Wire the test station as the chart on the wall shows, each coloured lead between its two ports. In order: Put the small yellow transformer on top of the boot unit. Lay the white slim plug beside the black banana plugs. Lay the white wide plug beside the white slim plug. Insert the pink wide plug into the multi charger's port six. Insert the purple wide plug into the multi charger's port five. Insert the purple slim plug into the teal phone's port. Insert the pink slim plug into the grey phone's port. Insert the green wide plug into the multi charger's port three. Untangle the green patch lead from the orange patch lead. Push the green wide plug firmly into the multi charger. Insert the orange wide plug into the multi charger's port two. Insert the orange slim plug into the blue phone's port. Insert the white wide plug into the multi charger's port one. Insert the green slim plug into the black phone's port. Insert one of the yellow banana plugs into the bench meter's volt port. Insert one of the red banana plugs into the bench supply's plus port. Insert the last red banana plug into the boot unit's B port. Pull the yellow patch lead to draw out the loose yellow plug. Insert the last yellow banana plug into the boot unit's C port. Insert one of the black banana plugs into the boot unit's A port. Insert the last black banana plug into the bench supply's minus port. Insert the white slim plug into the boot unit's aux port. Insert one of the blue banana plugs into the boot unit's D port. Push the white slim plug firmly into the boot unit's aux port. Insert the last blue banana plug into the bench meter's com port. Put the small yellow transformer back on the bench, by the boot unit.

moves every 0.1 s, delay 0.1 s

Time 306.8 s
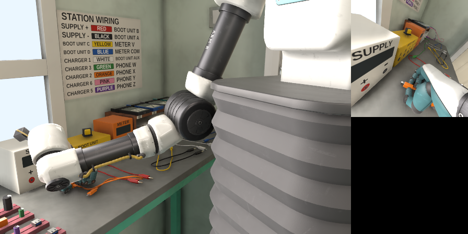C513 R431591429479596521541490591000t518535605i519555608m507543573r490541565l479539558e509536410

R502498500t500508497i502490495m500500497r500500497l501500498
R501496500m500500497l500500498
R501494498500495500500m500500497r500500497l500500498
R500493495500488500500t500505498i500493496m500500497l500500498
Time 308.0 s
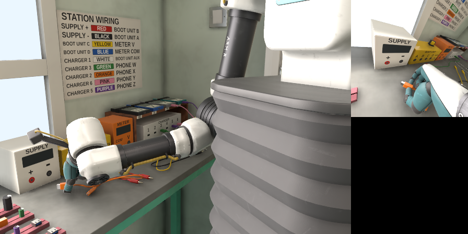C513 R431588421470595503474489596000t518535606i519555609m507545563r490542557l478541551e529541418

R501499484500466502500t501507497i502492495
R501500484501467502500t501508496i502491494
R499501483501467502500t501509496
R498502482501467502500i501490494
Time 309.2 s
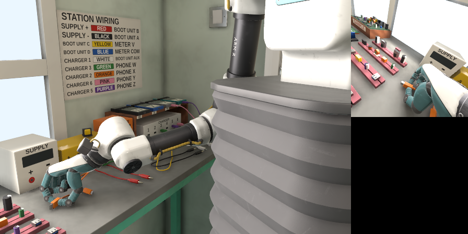C513 R429591405478595477405484526000t518535606i519554609m507545563r490543556l478542551e539538434

Rt500498500i499502500
R500500499t500495501i499504499
Rt499489500i498513499m500499503r500499502l500499501
Rt499483500i498517498m500499507r500498504l501497503
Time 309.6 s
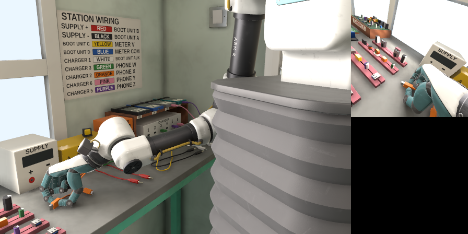C513 R429591406478595477405484526003t518533606i519557609m507545563r490543556l478542551e539538434

Rt498485499i499512499m500498507r500499503l500499504
Rt498487500m500500506r500499506l500499503
Rt498490500m500500504l500501504
Rt499492500i500499500m500500503r500499505
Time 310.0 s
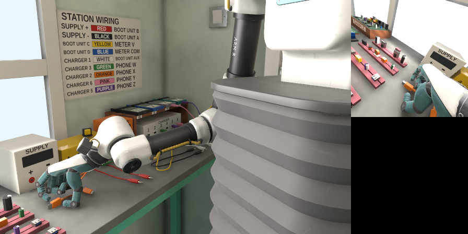C513 R429590405478595477405484526023t517520606i517572607m507543571r490541561l478540555e539538434

Rr500500502
Rr500500502l501500501
Rt500496499m500500501
Rl500499501
Rt500497499
Rl500499501
Rt501498499
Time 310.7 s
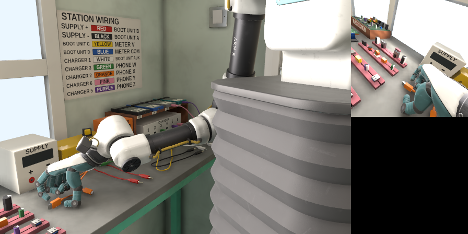C513 R429590405478595477405484526025t517517607i517571607m507543574r490540566l478539559e539538435

Rl501500501
hold
Rt501498499
hold
Rt501499499
hold
Rt501499499
Rt502499499
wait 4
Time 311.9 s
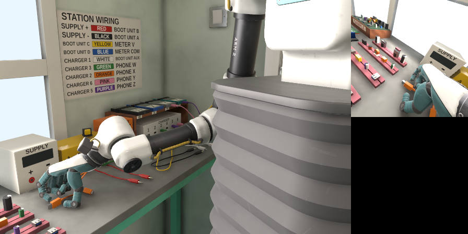C513 R429590406478595477405484526023t520519606i517571607m507543574r490540566l479539560e539538435

hold
hold
hold
Rt501498500
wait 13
Rt501498501
hold
hold
Rt500498500
R500498499
R500491499
R501484501t498510500i500496500
R502478506t497511500
R503480509t498510500i501490500
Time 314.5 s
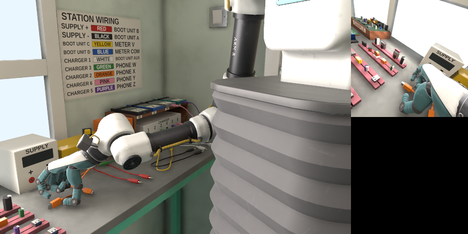C513 R429588406478595477405484526022t520520606i517570607m507543574r490540566l479539560e539538436

R502482509t499508500i501496500
R501488506i501495500
Rt499496500i500499500
R500497499t500497499i501495499m500500498r500500498l500500498
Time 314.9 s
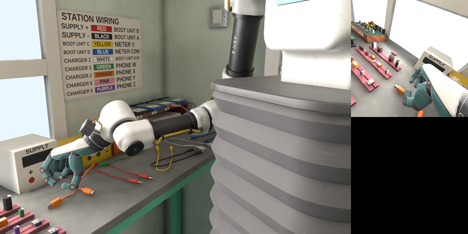C513 R430581409478595477405484526006t518532606i518563607m507543574r490540566l479539560e540535442

Rt500501500i500499500m499500500r501500500l500499500
Rl500500501
Rm500500501r500500501l500500501
Rt500502499i500496499m500500499r499500499l500500499
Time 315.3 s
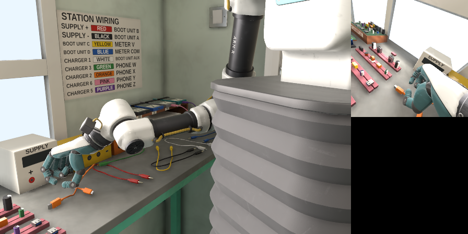C513 R430581409478595477405484526006t517532606i518561607m506543574r491540566l479539559e540535443

Rt500501500i500500501m500501500r499500500l501500500
R500500499t500502499i500498500
Rt500500501i500502501m500500501l500500501
hold
Rt500499500
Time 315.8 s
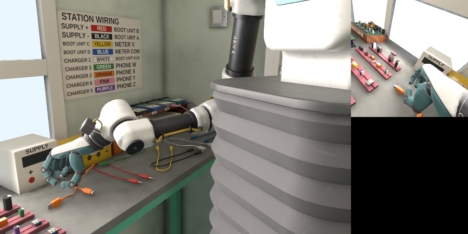C513 R430581410478595477405484526003t517534606i518560608m506544574r490540566l479539560e540535443

hold
R499499498500501500500t500494501i499505500
R499505495500505498500t500495501
R500511492499511497500t500496500
R500515489499515496500
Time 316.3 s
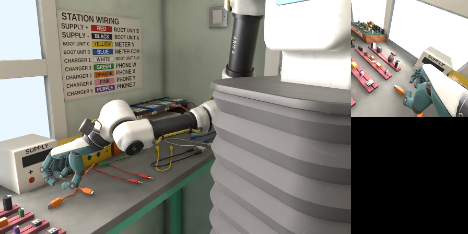C513 R430582409478595478405485528010t517529607i518564608m506543574r490540566l478539560e539536441

R499515489499515497500
R499514492499509498500
R500514497
R500510499500501499500
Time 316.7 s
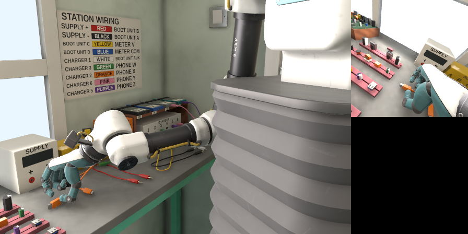C513 R430588406478596480411489544012t517528606i517566608m506543574r490540566l478539560e539539429

R501507500
hold
hold
R500501499t500504501i501495500
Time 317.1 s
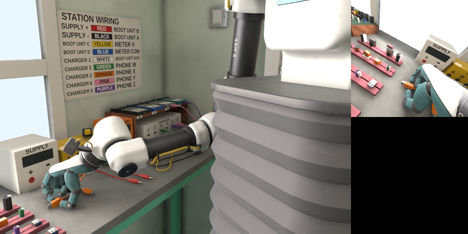C513 R430591406479596480411490545011t518529606i517566608m506543574r490540566l478539560e539540428

hold
Ri501495500
Rt499502501i500495500
Ri500495500
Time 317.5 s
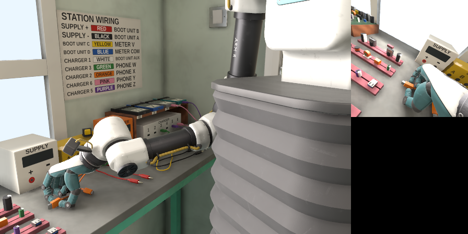C513 R430591406479596480411490545005t518532606i518561608m506543574r490540566l478539560e538540428

Rt499502500i500495499
Rt500503500i501494499
Rt500503500i501497500
Rt500501499i500497498r500500499l501500499
